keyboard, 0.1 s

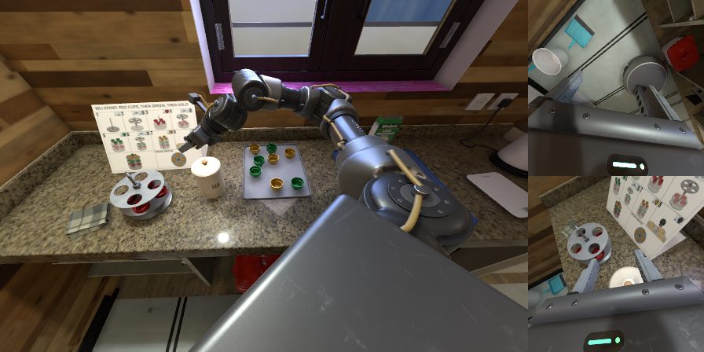R -251 353 483, -76 61 22, 28 0 96, 64. L -531 360 -183, 0 100 0, 73 0 68, 110. Base. Head -43 47. Camera 601, 0 73 68, 100 0 0

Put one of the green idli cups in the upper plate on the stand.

R> d23 f4 w5 e3
